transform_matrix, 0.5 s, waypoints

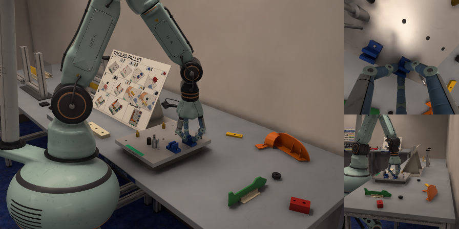R 231 -281 71, 4 2 -100, 92 -39 3, 19, tips 0 -17 144, 16 7 145, -17 8 145. Base. Camera -792 -690 612, 84 39 -38, 43 -90 1
matrix: 0.393 0.919 0.041 0.231 0.919 -0.394 0.015 -0.281 0.030 0.032 -0.999 0.071; gripper: 0.019; thumb: 0.000 -0.017 0.144; index: 0.016 0.007 0.145; middle: -0.017 0.008 0.145
base: 0.000 0.000 0.000

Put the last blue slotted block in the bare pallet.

matrix: 0.392 0.919 0.040 0.231 0.920 -0.393 0.017 -0.281 0.031 0.030 -0.999 0.069; gripper: 0.057; thumb: 0.000 -0.034 0.146; index: 0.033 0.019 0.146; middle: -0.031 0.017 0.146
